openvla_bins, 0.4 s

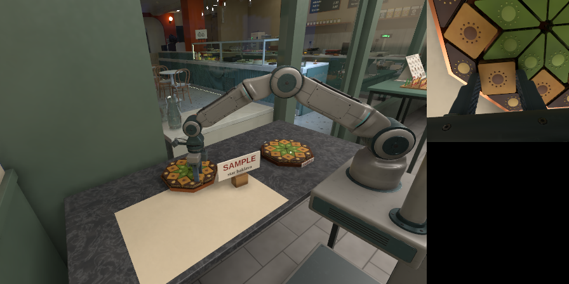R -64 140 879, 5 90 44, 18 -44 88, 44. Base. Camera 1415, -6 -90 -44

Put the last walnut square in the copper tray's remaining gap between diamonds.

128 128 128 128 129 128 136 128 128 128
